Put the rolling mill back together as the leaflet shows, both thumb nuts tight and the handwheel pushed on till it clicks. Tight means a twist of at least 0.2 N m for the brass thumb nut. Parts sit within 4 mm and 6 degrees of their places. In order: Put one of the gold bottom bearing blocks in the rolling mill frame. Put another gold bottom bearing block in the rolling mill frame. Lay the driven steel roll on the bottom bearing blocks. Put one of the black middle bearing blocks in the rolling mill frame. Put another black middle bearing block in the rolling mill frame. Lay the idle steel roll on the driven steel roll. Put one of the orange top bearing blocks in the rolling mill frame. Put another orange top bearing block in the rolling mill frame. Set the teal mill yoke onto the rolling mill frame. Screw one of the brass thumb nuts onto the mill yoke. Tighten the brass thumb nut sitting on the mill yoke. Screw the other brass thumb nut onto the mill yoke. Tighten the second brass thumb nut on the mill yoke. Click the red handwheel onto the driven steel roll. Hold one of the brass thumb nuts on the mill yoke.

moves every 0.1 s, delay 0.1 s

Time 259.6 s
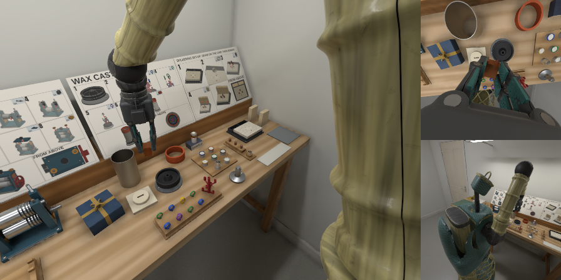C536 R453590372500600500596500528026e524462305 E474535

B500500573
R500499500 B500500569
B500500563
B500500556
B500500548
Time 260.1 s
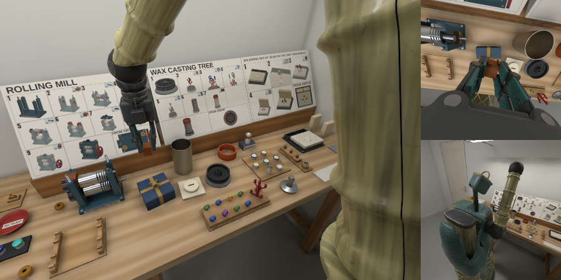C536 R453590372500600500596500528026e524462305 E474535

R501499500 B500500539
B500500528
R502499500 B500500517
hold
hold
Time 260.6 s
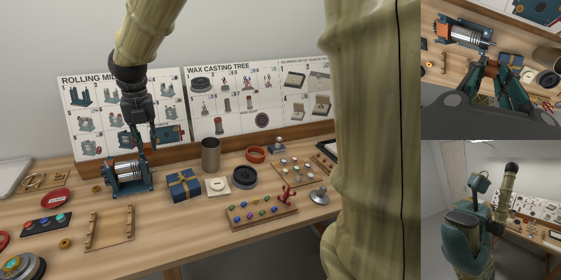C536 R453590372500600500596500528026e525462305 E474535

R501499500
hold
hold
hold
R498499501
R494500504
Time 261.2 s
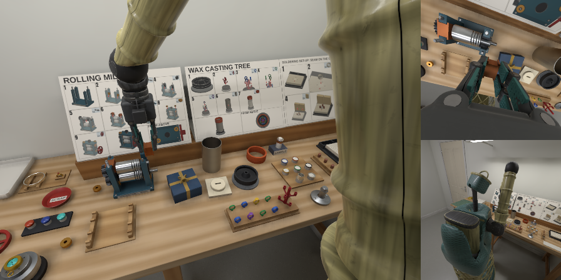C536 R453590372500600500596500528026e525462305 E474535

R487500509
R481501514
R481503514
R485507512
R491511507
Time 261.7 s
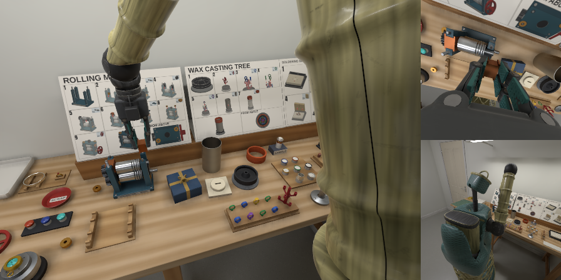C536 R446591377500600499596500528026e519466310 E474535

R496515503
R498514501
R500511500
R500507499
R500503499
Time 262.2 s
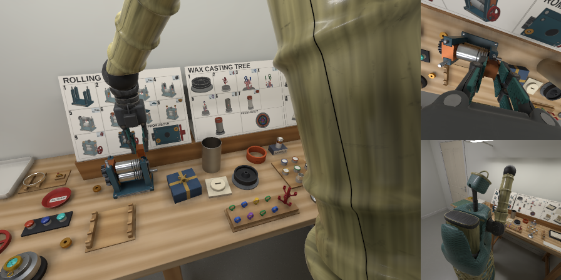C536 R444598380500600500596500528026e515469314 E474535

R500501500
hold
hold
hold
R500499499
R501500498
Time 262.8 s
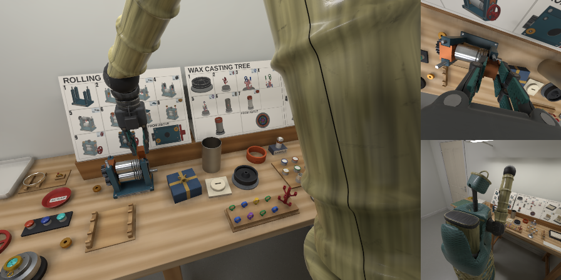C536 R444600380500600500596500528026e514469314 E474535

R501502498
R500503499
R500503500
R500503500
R500504499
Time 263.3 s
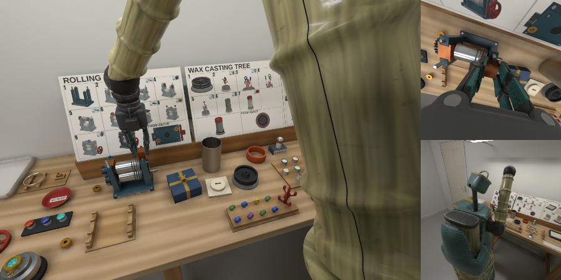C536 R444601379500600500596500528026e514470314 E474535

R500505499
hold
hold
hold
R500500500
R500502500
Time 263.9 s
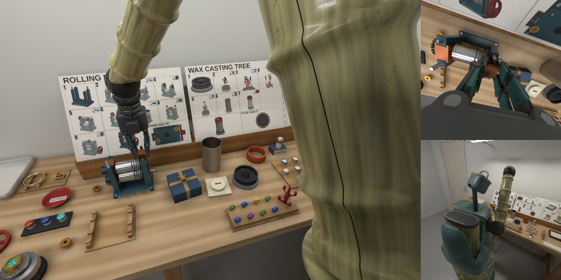C536 R444603379500600500596500528026e513470315 E474535

R500505500
R500508500
R500510500
R501509500
R501506500
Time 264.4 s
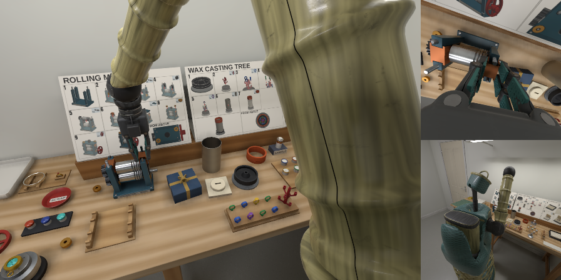C536 R444607379500600500596500528026e511472317 E474535

hold
R500500499
hold
hold
R500500500500500500514
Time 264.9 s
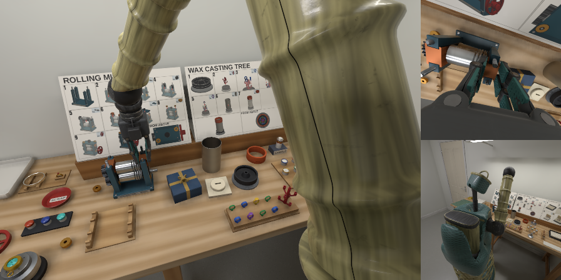C536 R444608379500600500596500528026e511472317 E474535

hold
hold
hold
hold
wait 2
R500497500
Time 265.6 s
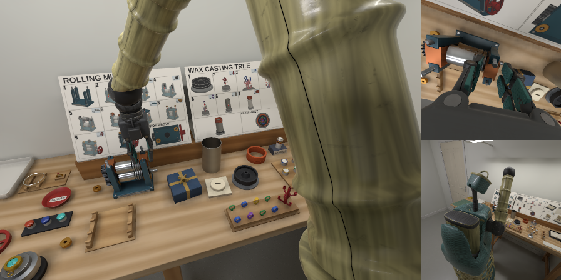C536 R444609379500600500596500528040e511472317 E474535

R500494500
R500485500
R500477500
R500474499
R500476499
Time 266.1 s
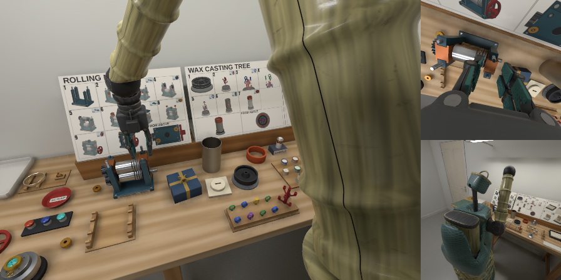C536 R444601379500600500596500528040e513470315 E474535

R500484499e508496496
R500492499
hold
R500499500
hold
hold
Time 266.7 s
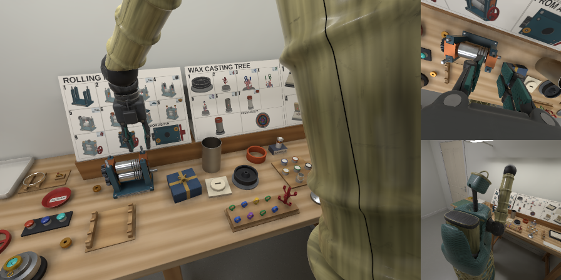C536 R444595379500600500596500528040e516468312 E474535

R500499500500501500516
R500498500500503500500
R500495499500506500500
R501492498500509500500
R501489498500513500500
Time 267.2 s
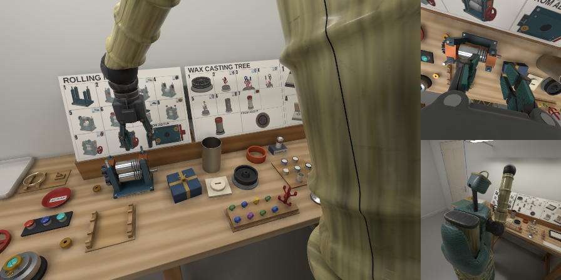C536 R444593379500600500598500521056e516467311 E474535

R501489497500515500500
R501488497500516499500
R501487497500515499500
R501488497500513500500
R501491498500511500500
